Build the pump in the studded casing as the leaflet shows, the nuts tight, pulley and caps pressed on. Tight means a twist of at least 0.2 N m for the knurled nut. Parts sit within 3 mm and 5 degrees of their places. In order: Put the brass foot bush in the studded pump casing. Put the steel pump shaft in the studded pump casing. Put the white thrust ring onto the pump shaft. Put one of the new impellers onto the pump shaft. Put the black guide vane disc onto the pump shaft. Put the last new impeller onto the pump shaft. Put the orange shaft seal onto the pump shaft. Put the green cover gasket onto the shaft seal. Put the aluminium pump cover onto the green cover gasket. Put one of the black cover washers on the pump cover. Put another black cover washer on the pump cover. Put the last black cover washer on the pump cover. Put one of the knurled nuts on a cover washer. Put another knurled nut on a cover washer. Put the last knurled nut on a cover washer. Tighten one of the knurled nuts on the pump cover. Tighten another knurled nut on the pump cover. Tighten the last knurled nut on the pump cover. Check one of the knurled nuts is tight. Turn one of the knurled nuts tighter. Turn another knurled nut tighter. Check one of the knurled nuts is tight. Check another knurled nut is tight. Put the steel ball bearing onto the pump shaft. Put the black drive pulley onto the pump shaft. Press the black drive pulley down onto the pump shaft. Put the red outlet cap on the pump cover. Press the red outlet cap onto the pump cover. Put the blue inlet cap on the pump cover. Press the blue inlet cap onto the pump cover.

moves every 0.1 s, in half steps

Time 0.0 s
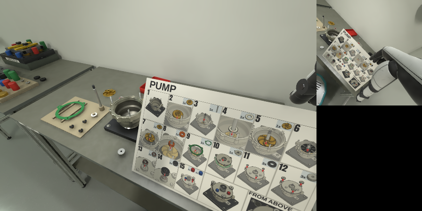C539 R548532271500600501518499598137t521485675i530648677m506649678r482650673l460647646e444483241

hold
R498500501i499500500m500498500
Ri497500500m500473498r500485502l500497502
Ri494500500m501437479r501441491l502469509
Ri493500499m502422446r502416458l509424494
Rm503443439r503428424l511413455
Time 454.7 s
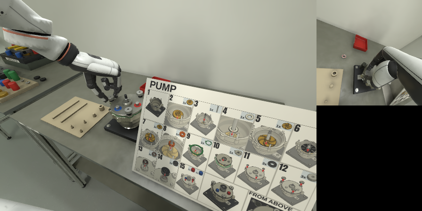C539 R451581365501600501585499553007t521546676i522586678m509561592r486558582l470558574e440453264

R499500498497556499500
R499500498498558501500i504475491m500502498r499502498l499501499
R499500498498558501500
R500498500498556501500
R500500500498556501500
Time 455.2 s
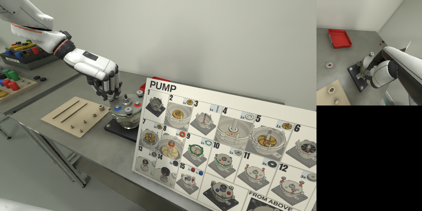C539 R450581365501600501600499500008t521546676i523587678m509564589r485561579l469560572e436458277

R500500500498556501500
R499500498498556501500
R501500497498558501500
R502500499498558501500
R502500499500556500500
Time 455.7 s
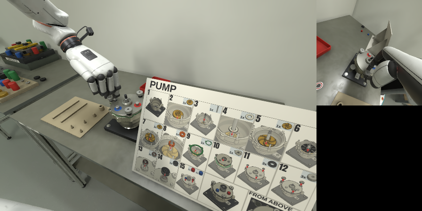C539 R450582365502600499585498447008t521546676i523587678m509564589r485561579l469560572e435466291

R501500497501556502500
R501500497499556503500
R502498499499556503500
R502500499501558502500t504523493r500501500
R501500497501558502500
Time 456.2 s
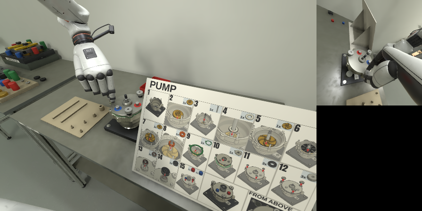C539 R450582365502600499544498410008t521546676i523587678m509564589r485561579l469560572e439473300

R501498497501556502500
R502498499501556502500
R502498499501556502500
R502498499501558502500
R502498499501558502500
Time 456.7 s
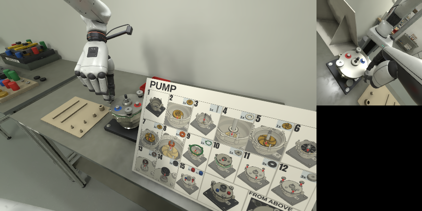C539 R449582366501600498490498400008t522546676i523586678m509564589r485561579l469560572e446477305

R504498498502558504500
R504498498502556504500
R501498497501552502500
R501500497503542501500t505524492
R501500497503530501500
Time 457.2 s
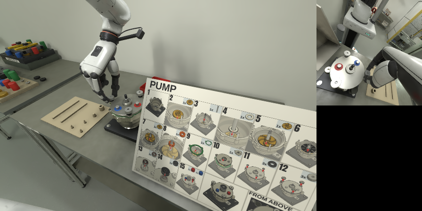C539 R449582366500600498443499418008t521546676i523586678m509564589r485561579l469560572e453476303

hold
hold
R502498499501500502500t504522493i502478492
Rt502510497i501490497
Rt500499500i501500500
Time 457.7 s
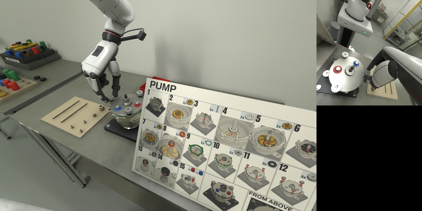C539 R449582366499600498438498422009t522546676i522587678m509564589r485561579l469560572e453475302

Ri501501500
Rt500498500i501501500
Rt500498500i500501500
Rt500496500i500503500
Rt500494500i499507499m500498507r500497504l501497504
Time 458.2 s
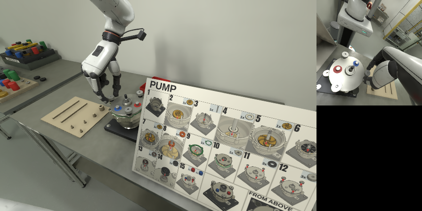C539 R449582366499600499438498422015t522541677i523591679m509564589r485561580l469560572e454475302

Ri498506499m500499508r500498505l500498504
Rm500499508r500497510l501497508
Ri499500500m500500505r500500506l501499504
R501498497500490500500r500499504l501500502
R501500497500478500500m499500503r500500503l500500502
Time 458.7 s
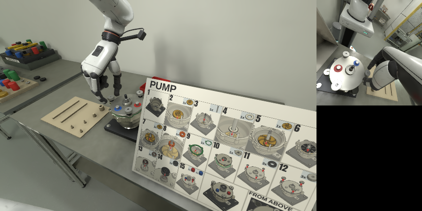C539 R450582366499600499442498418020t522537676i521596678m509562599r486558589l470557579e453475302

R501500497500462500500m499500503
R501500497500446500500m500500503r500500503
R499498498500440500500m500500503r500500503l500500502
R497498499499438498500m500500503r500499502l501500502
R499498498499436498500m500500503l501500502
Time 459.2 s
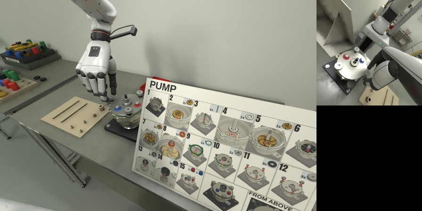C539 R449581366499600499491499400020t522537676i521596678m509561603r486557594l470556583e447477304

R499500498499436498500m500500503l501500502
R501500497501438497500l500499501
R501500497501438497500l500499501
R501498497499438498500
R501498497499438498500
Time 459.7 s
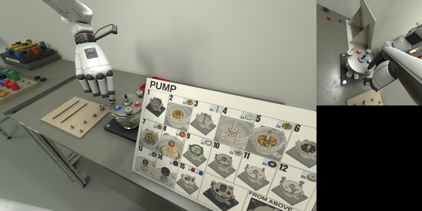C539 R450582365500600499550499413020t522537676i521595678m509561605r486557594l470555585e440473300

R501498497501440497500
R500498496501440497500
R501498497501438497500
R501496497502438499500
R501496497500438500500
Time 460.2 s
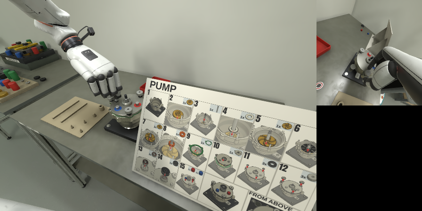C539 R450582365500600499590499456020t522537676i521595678m509561605r486557594l470555585e436465290

R503496496499438498500
R501498497502440499500
R500498496502440499500
R500496496502438499500
R501496497503438501500
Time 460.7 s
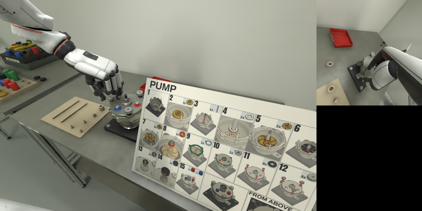C539 R450582365501600500599499515020t522537676i521595678m509561605r486557594l470555585e437458276

R503496496503440501500
R503498496502440499500
R501498497502440499500
R501498497501438502500
R503498496501440502500
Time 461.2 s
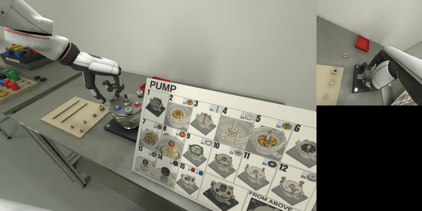C539 R450582365501600500573499568020t522537676i521595678m509561605r486557594l470555585e441453262

R503498496503440501500
R501498497503448501500
R502496499503462501500
R502496499501478502500
hold
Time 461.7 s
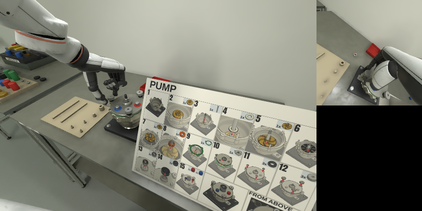C539 R451581365501600500544499590020t522537676i521595678m509561605r486557594l470555585e444451255

hold
Rt500501500
Rt500505500i500496500
R502500499
Ri500495500
Rt499504500i500495500
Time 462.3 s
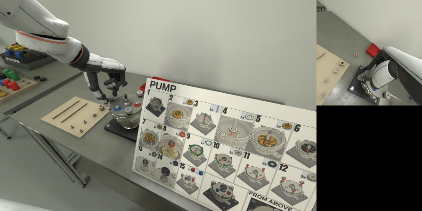C539 R451582366501600501544499590014t522542676i522592678m509561606r486557594l470555585e444451255

Ri500495500
Rt499503500i500498500
Rt500501499i500497499
Rt501510497i502488496m500500497r500501498l500501498
Rt502519494i503479493m500499495r500500496l501500496
Rt502524493i504475492r500500496l501501496
R501498497501508502500t502523493m500500495r500500496l501501496
